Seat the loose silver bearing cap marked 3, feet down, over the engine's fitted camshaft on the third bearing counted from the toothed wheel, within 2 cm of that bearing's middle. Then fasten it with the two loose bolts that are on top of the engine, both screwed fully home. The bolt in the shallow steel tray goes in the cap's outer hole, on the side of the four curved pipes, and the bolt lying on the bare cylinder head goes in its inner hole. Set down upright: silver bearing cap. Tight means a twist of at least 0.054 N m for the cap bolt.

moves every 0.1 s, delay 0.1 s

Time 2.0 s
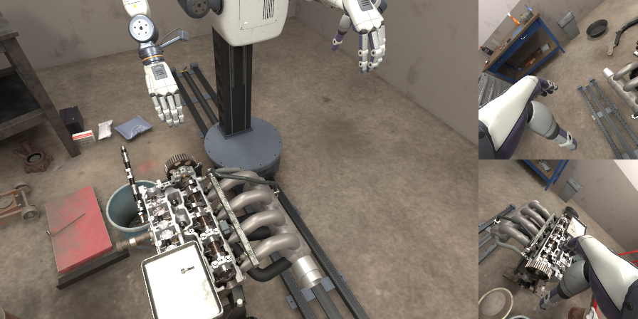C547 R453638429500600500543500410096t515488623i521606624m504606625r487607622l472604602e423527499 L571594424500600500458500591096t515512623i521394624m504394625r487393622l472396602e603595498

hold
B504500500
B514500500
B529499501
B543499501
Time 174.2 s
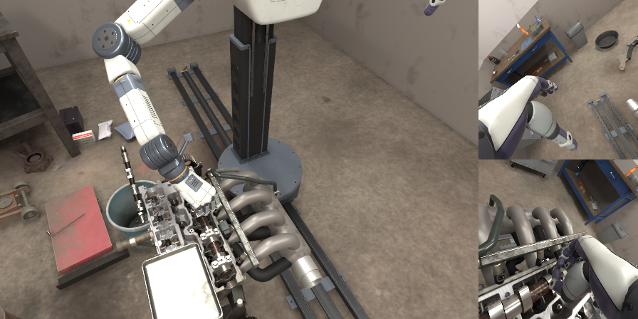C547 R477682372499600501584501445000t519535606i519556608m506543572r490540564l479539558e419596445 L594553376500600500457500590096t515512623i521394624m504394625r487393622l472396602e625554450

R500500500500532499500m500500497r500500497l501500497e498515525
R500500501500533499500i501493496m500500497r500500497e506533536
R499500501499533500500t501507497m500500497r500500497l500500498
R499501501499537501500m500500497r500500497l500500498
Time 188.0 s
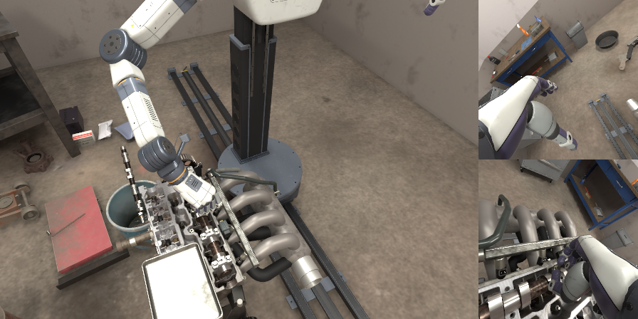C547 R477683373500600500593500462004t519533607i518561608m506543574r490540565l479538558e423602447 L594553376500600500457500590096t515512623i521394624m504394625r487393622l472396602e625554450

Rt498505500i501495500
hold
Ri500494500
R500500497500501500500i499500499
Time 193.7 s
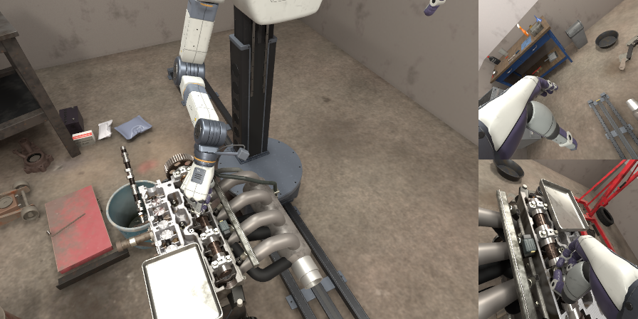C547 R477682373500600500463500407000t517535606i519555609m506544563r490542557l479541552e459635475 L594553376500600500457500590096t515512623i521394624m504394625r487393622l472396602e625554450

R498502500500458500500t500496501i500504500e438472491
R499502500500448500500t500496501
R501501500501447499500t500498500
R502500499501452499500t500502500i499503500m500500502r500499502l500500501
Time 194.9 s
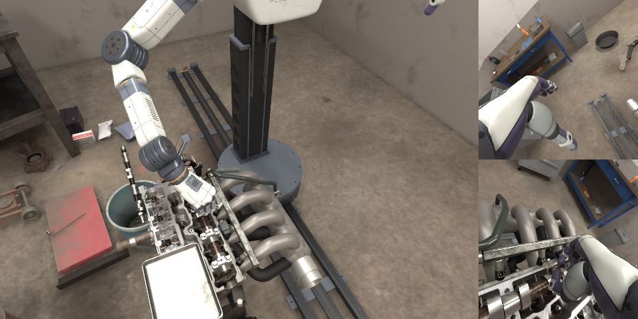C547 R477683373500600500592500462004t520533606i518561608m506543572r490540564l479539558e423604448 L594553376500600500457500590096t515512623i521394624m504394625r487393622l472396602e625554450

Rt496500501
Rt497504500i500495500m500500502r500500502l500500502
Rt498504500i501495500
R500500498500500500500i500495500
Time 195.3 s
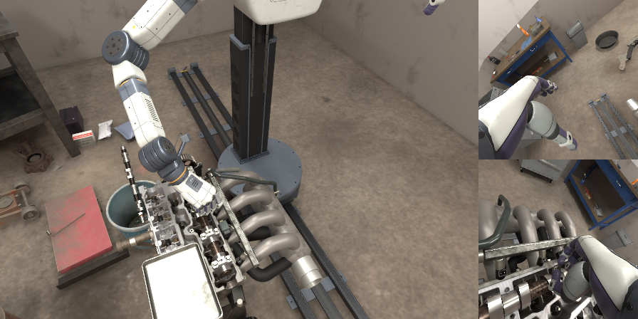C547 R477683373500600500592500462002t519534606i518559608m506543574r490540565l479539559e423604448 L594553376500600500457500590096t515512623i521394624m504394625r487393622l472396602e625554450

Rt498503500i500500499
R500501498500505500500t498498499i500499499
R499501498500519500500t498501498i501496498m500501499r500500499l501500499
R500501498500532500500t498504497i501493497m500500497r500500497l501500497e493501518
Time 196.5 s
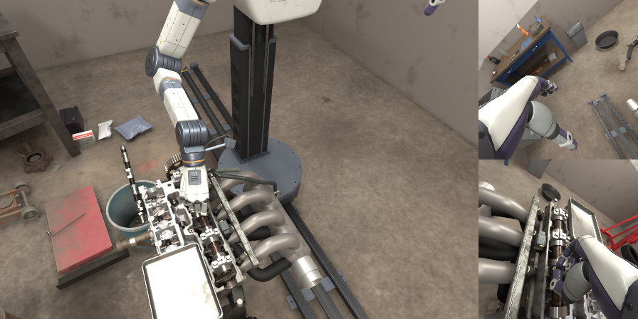C547 R476683373501600499487500401000t517535606i519555608m507543567r491540559l479539554e453633475 L594553376500600500457500590096t515512623i521394624m504394625r487393622l472396602e625554450

R500502501501519501500
Rt503508497m500501497r499501498
hold
R498502502t503507497r500501499l500501499
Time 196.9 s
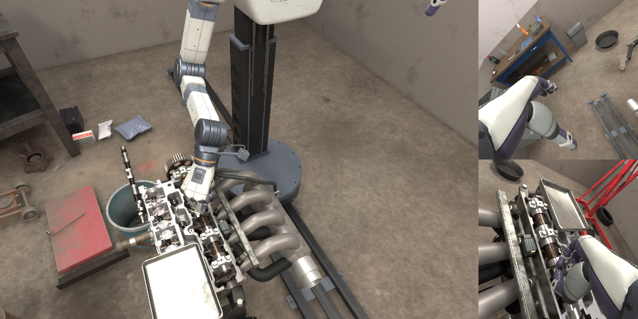C547 R477682373500600499462499407000t516535606i519555608m507544564r490541557l479540552e460636475 L594553376500600500457500590096t515512623i521394624m504394625r487393622l472396602e625554450

Rt501503499i500497499m500500501
R498502501501499500500t500499500i500501500m500499501r500500501l500500501
R498502501501484500500t500497500i500503500l500499501
R498502500501463500500t500497500
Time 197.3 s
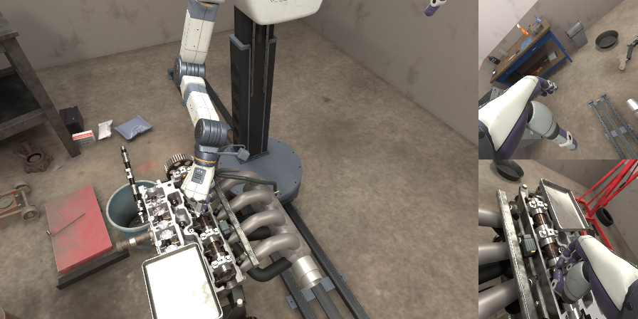C547 R477682373500600500465500406000t516535606i519555608m507544564r490541557l478540552e457635475 L594553376500600500457500590096t515512623i521394624m504394625r487393622l472396602e625554450

R499501500500450500500
R501500499500447499500t500501500
R502500500501449499500i499503500m500500502r500500501l501500501
R502500500501454499500m500500505r500500502l501499502
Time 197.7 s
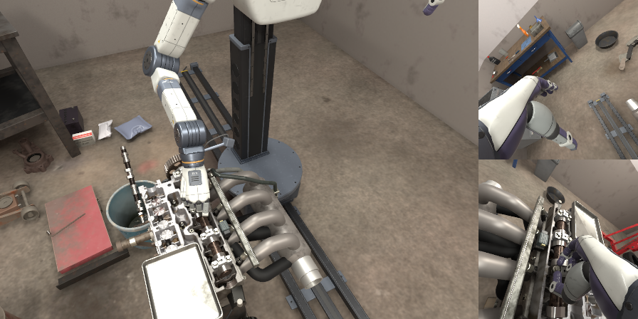C547 R476683372499600500532500405003t516533606i519558608m507543564r490541558l478540552e430617466 L593553376500600500457500590096t515512623i521394624m504394625r487393622l472396602e625554450

R501500500501458499500t501500500m500500506l501499502e470455458
R499499499500460499500r500500502
R499499499500461499500r500500502l500500502
R500499499500464499500
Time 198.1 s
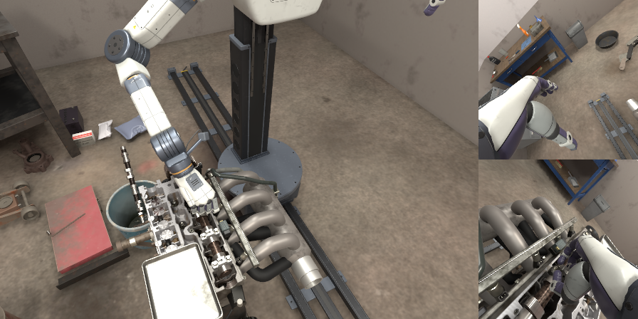C547 R477683373499600500579501439003t518534606i518561608m507543570r490541560l479539555e422604451 L594553376500600500457500590096t515512623i521394624m504394625r487393622l472396602e625554450

R501500498500477498500t498499501r500500502
hold
R500500498t496499501
hold
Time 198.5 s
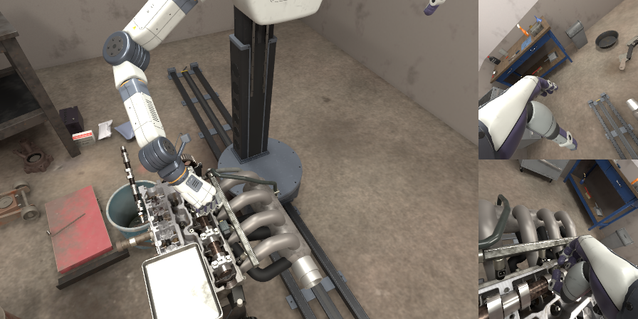C547 R477683373500600500592500462003t520534606i518561608m507543570r490540562l478539556e424604448 L594553376500600500457500590096t515512623i521394624m504394625r487393622l472396602e625554450

Rt497504501i501495500m499500504r500500504l500500503
Rt498504501
R500501498500500500500i501495500
R500501498t498500500i500499500
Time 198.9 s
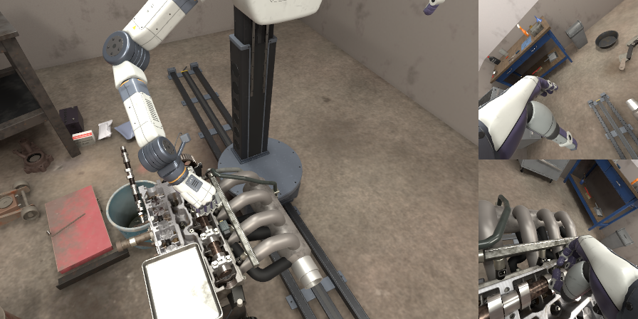C547 R477683373500600500592500461000t520535607i519557609m506543574r490540566l478539559e424604448 L594553376500600500457500590096t515512623i521394624m504394625r487393622l472396602e625554450

R500501498500504500500t498501498i500497498r500500499
R500502498500520500500t499504497i501494496m500500497r500500497l501501498e497503513
R500501499500535500500t499506496i501493495e501517530
R500501500500542499500i501494497m501500497r500500497l501501497e509528539
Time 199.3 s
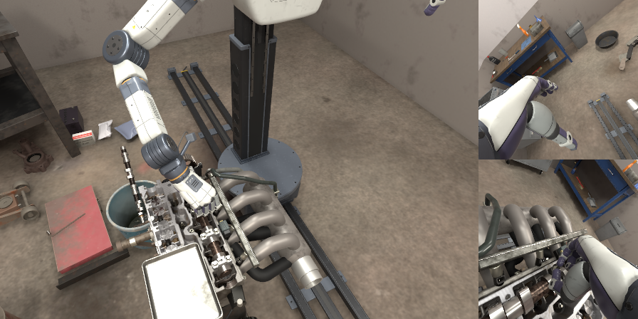C547 R477683372499600500579501439000t519535606i519556607m506543572r490541564l479540558e423607454 L594553376500600500457500590096t515512623i521394624m504394625r487393622l472396602e625554450

R500501501500543499500t500508497i501494498m501500497r500500497e518535540
R500500501500543500500m500500497r500500497l500500498
R500501501500546500500t501508496m500500497r500500497l500500498e549547540
R500501501500550501500m500500497r500500497l500500498
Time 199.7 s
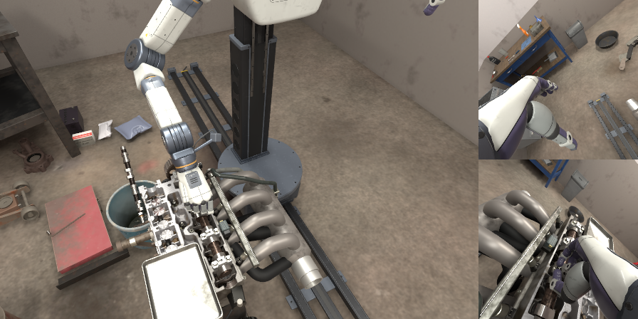C547 R476683372501600500529500404000t518535606i519556608m506543568r490540561l479540555e435622470 L594553376500600500457500590096t515512623i521394624m504394625r487393622l472396602e625554450

R500501501500553501500
R500501501500551501500m500500497r500501497l500501498
R501501501500533501500
R500502501500513501500
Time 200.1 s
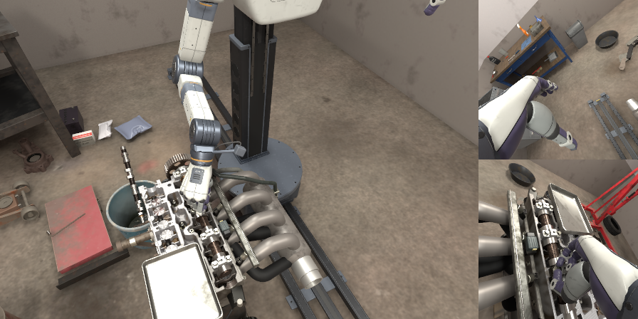C547 R477682373500600500464500407000t517535606i519556608m507543565r490541557l478541552e463636477 L594553376500600500457500590096t515512623i521394624m504394625r487393622l472396602e625554450

Ri501493496m500501498r499501499l500501498
hold
R498502501501500500500t502506497i500495497m500501499r500501499l500500499
Rt501502499i500498499m500500501r501500500l500500501
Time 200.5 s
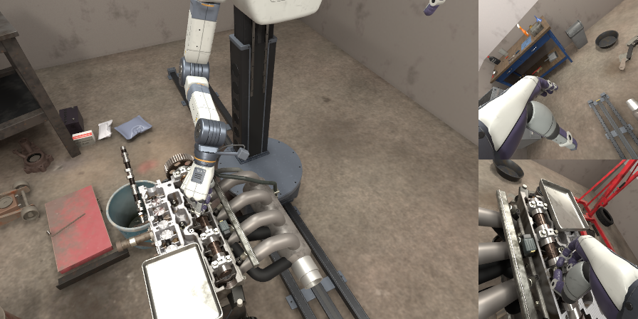C547 R477682373500600499463499407000t517535606i519556608m507544563r490542556l478542551e464637477 L594553376500600500457500590096t515512623i521394624m504394625r487393622l472396602e625554450

R498502501501496500500t500499500i500501500m500499501
R498502501501478500500t500496501i500503500m500499501r500499501l500500501
R498502500500458500500t500497501
R500501499500448500500t500499500
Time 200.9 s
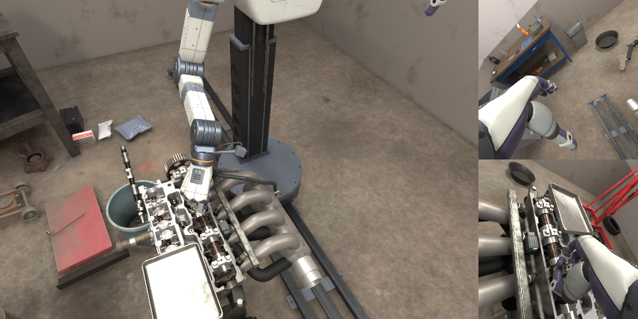C547 R476683373499600500491500400003t517532606i519557607m507543564r490541557l478542552e452632476 L594553376500600500457500590096t515512623i521394624m504394625r487393622l472396602e625554450

R501500499500447499500t500501499
R502500499501449499500i500503500m500500502r500500502l500500501
R502499499501453499500t500501500m500500506r500498503
R501499500500456499500m500500506r500499506l501497503e472459458
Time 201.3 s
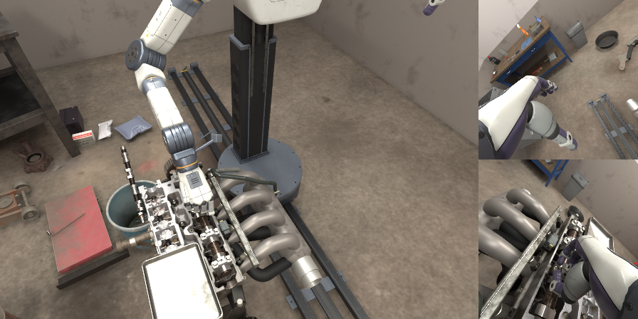C547 R477683372499600501558501418004t517533606i519560608m507543566r490541559l478542553e426613461 L594553376500600500457500590096t515512623i521394624m504394625r487393622l472396602e625554450

R500499500500457499500m500500505l501498503
R500499499500459499500l501499503
R500499498500470498500t499499501
Rl500500502
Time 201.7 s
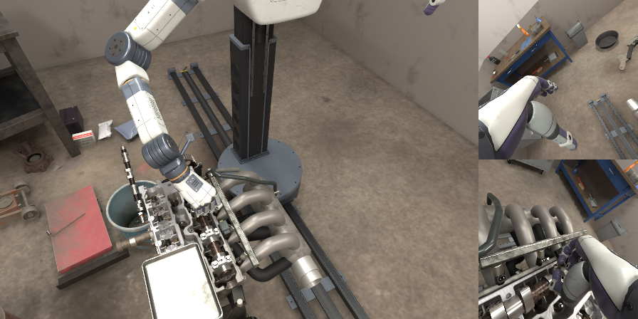C547 R477683373499600500591501460003t519534606i519561608m507543571r490540564l479540556e425606450 L594553376500600500457500590096t515512623i521394624m504394625r487393622l472396602e625554450

hold
Rt497499501
Rt497502501i500497500m500500503r500500503l501500502
Rt498504500i500495500
Rr500500502
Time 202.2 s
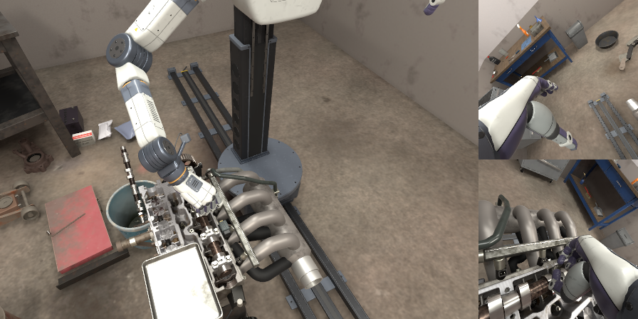C547 R477683373500600500592500462002t519535606i519560608m507543573r490540565l479539558e425606449 L594553376500600500457500590096t515512623i521394624m504394625r487393622l472396602e625554450

Rt498503500i500495500
R500500497500501500500t498498500i500499500
R500501498500514500500t498501498i500497498m500500499r500500499
R500501498500530500500t498505496i501494496m500500497r500500497l500500497e497508523
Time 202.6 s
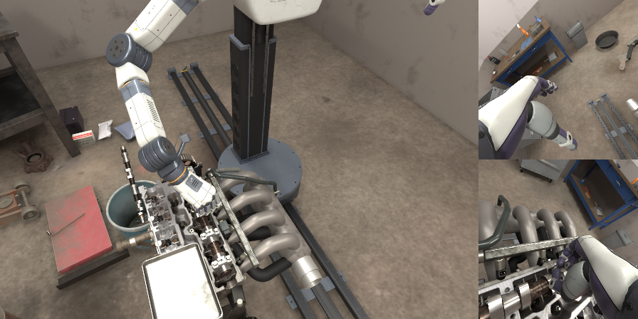C547 R477683373500600501591501459000t520535607i518557608m507543574r490540566l479539559e424606450 L594553376500600500457500590096t515512623i521394624m504394625r487393622l472396602e625554450

R499501499499540500500t499507496i501494496e506523537
R499500500499543500500i501495497m500500497r500500497e516532541
R500500501500544500500t501508497i501494498m500500497r500500497l500500498
R500500500500546500500m500500497l501501498e544544539
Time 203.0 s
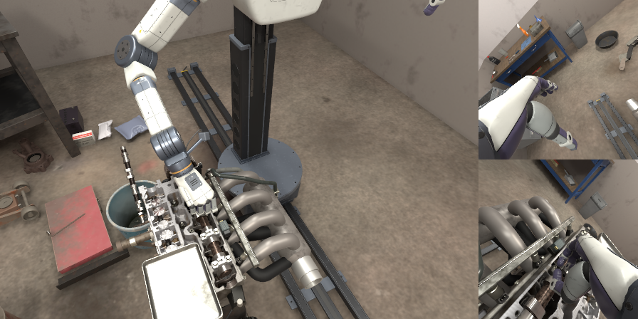C547 R476683372500600500555500417000t518535606i519556607m507543571r490540563l479540556e430617465 L594553376500600500457500590096t515512623i521394624m504394625r487393622l472396602e625554450

R500500500499550500500m500500497r500500497l501501498
R500501501500552500500t501508496i501494497m500500497r500500497l500501498
R500501501500553501500e576535516
R501501501500538501500m500500497r500501497l500500498e552520504
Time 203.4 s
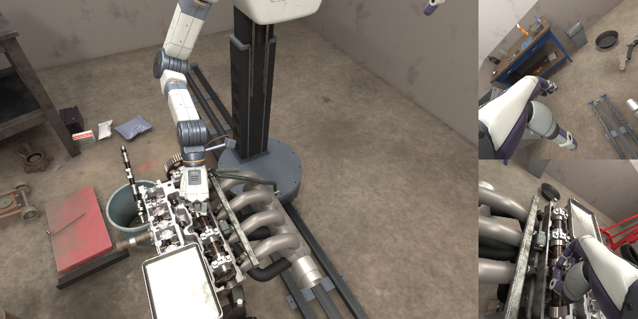C547 R476683373501600500487500401000t518535606i519556608m507543567r491540559l479541553e458635477 L594553376500600500457500590096t515512623i521394624m504394625r487393622l472396602e625554450

R500501501500519501500
hold
Rt503508496m500501498r499501499l500501499
Rt503507497i501494497
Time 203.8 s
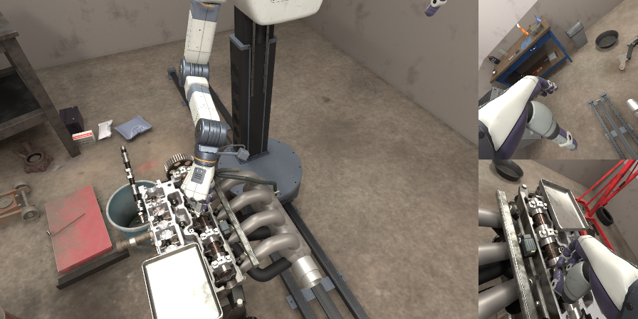C547 R477682373500600499462499407000t516535606i519556608m507543564r491541557l479541552e464637477 L594553376500600500457500590096t515512623i521394624m504394625r487393622l472396602e625554450

R498502501t501503499i500497499m500501500
R498502501501498500500t500499500i500501500m500499501r501499500l500499501
R498502501501483500500t500497500i500503500
R498502500501463500500
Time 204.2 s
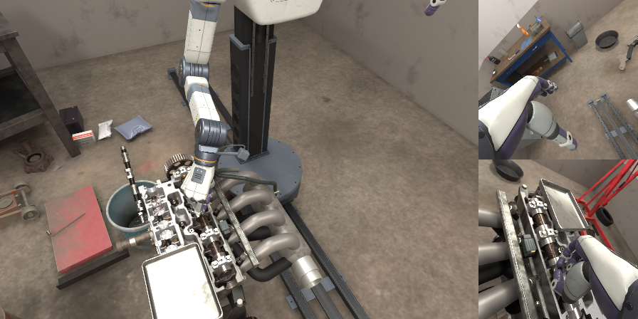C547 R477683373500600499465500406000t516535606i519556608m507544564r490541557l478541552e460636477 L594553376500600500457500590096t515512623i521394624m504394625r487393622l472396602e625554450

R499501499500450500500
R501500499500447500500t500501500
R502500499500449499500t500501500i499502500m500500502r500500502l501500501
R502500499501453499500m500500506r499501504l500500502
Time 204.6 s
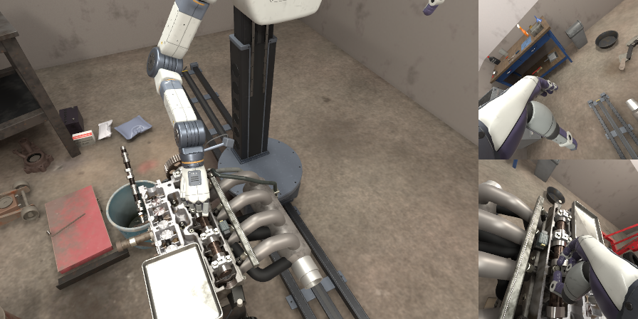C547 R476683373499600500532500405003t516533606i519559608m507543564r491540557l478540552e432619467 L593553376500600500457500590096t515512623i521394624m504394625r487393622l472396602e625554450

R501500500501457499500t501500500r499501504
R500499499500458499500r499500503e485469463
R499499499500458499500r500500502l500500502
R500499499500465498500
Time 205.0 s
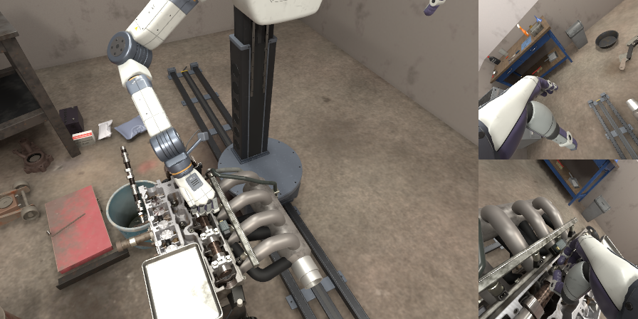C547 R477683372499600500580501440003t518534606i518560608m507543570r490541561l478540554e423606452 L594553376500600500457500590096t515512623i521394624m504394625r487393622l472396602e625554450

R501499498500480498500r500499501
Rt497498501r500499501l501499501
hold
Rt496499501
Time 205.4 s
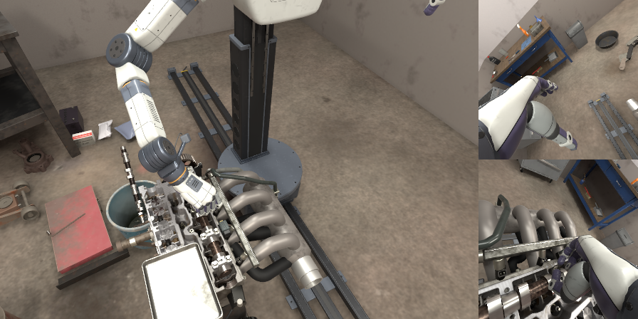C547 R477683373500600500592500462003t519533606i518560608m507543570r490540563l479540556e425606449 L594553376500600500457500590096t515512623i521394624m504394625r487393622l472396602e625554450

Rt498504501i501495500m499500504r500500503l500499503
hold
R499501498500500500500t498504500i500495500
R500501498i500499500
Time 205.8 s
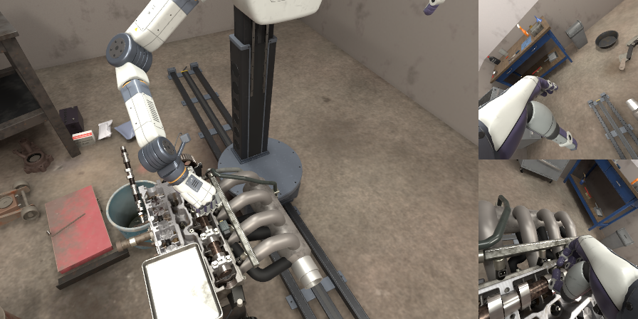C547 R477683373500600500592500461000t520535607i519557608m506543574r490540566l479539559e425606449 L594553376500600500457500590096t515512623i521394624m504394625r487393622l472396602e625554450

R500501498500508500500t498500498i500497498e499502506
R500501498500525500500t498503497i501494497m500500498r500501498l501501498e501513523
R499501498499539500500t499506496i502492496m500500497r500500497e507524537
R499501500499544500500i501494497m500500497l501501497e514529540
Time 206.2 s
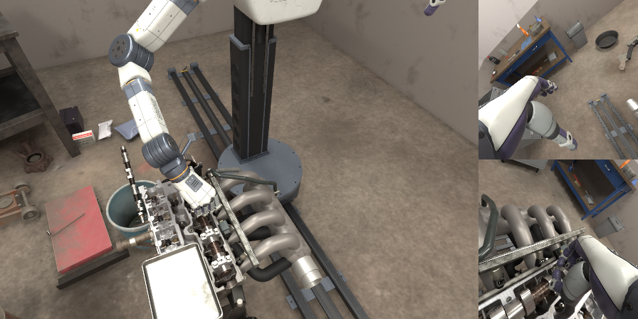C547 R477683372500600501576501435000t518535606i519555607m506543572r490540564l479539558e426611457 L594553376500600500457500590096t515512623i521394624m504394625r487393622l472396602e625554450

R499501501500544500500t500509496i501493497m500500497r500500497
R500501501500547500500m500500497r500500497l500500498e542542540
R499501501500552500500m500500497r500500497l500500498
R499501501500554500500t501508496m500500497r500500497l500500498
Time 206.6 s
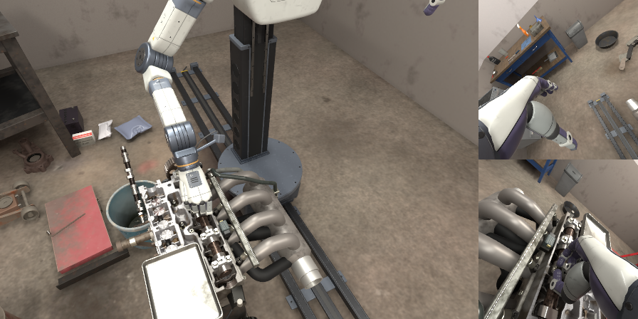C547 R476683373501600500518500402000t518535606i519556608m506543568r490540561l479540555e442627473 L594553376500600500457500590096t515512623i521394624m504394625r487393622l472396602e625554450

R500501501500554501500
R501501501500541501500m500500497r500501497l500501498e557521505
R500501501501520501500
R499502501501505501500
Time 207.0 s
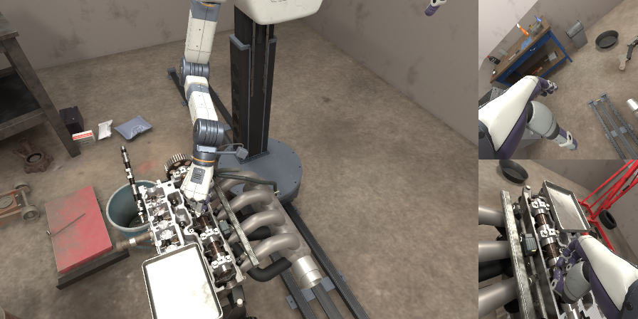C547 R477682373500600500463500407000t516535606i519555608m506543565r490541558l479541553e465637477 L595553376500600500457500590096t515512623i521394624m504394625r487393622l472396602e625554450

Rt504508497m500501498r499501499l500501498
hold
Rt502504498i501497498m500501500l500500499
R498502501501499500500t499500500i500500499m500499501r501499501l500499501
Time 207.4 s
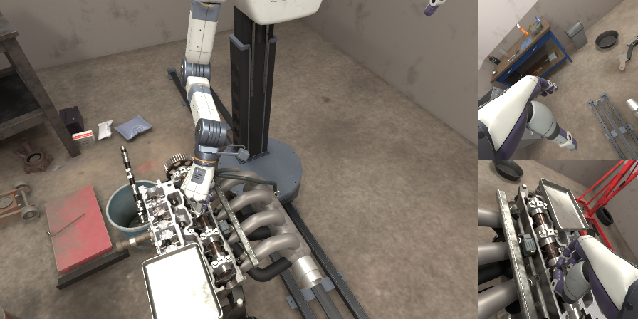C547 R477682373500600500462500407000t517535606i519555608m506544563r490542557l478542551e465637477 L594553376500600500457500590096t515512623i521394624m504394625r487393622l472396602e625554450

R498502501501485500500t499497500i499502500
R498502500500465500500t499496501i499503500
R499501499500451500500t500497500
R501501499500447499500t500501500i500503501
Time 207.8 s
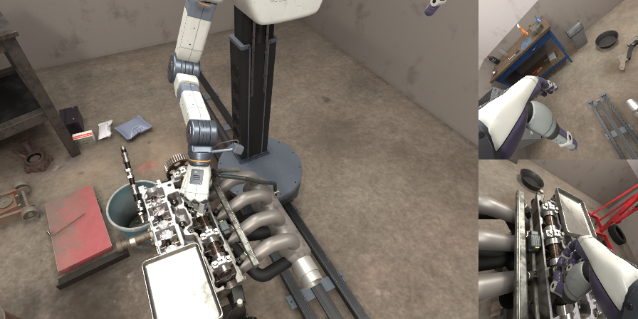C547 R476683373499600500501500400003t516532606i518558608m506543564r491541558l478541552e448631475 L594553376500600500457500590096t515512623i521394624m504394625r487393622l472396602e625554450

R502500499501448499500t500501500i500504501m500500501l501500501
R502500500501452499500t501501500i500502500m500500505r499499502l501499504
R501499500500455499500m500500506e464454457
R500500500500456499500l500499503
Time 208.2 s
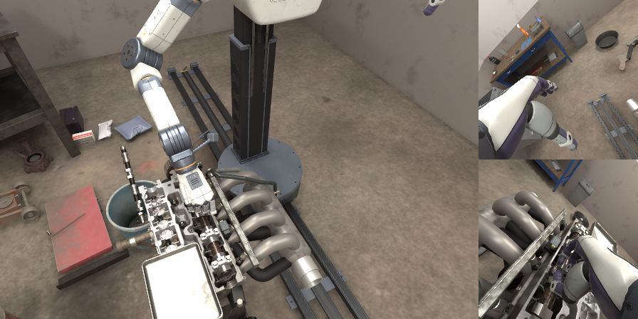C547 R477683373499600500565501424004t517533606i518561608m506543568r490540559l479540555e425611459 L594553376500600500457500590096t515512623i521394624m504394625r487393622l472396602e625554450

R500499499500456499500r500500502
R500499498500465499500l500500501
R500499497500481498500
R500500498t497500501r500501501
